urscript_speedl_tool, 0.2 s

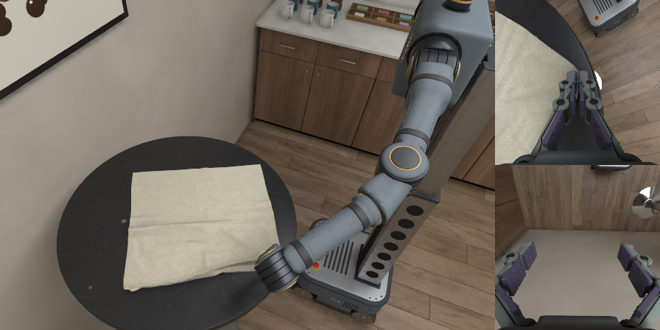R 371 490 1386, 0 100 0, -38 0 -93, 106. L 123 790 428, 17 83 54, 65 32 -69, 2. Camera 1908, 4 73 69, 100 -5 0

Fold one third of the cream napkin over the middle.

speedl(in_tool([0.000, 0.000, 0.000, 0.00, 0.00, 0.00]), a=5) # right
rq_move(0) # right
speedl(in_tool([0.000, 0.000, -0.002, 0.04, 0.00, 0.02]), a=5) # left
rq_move(255) # left
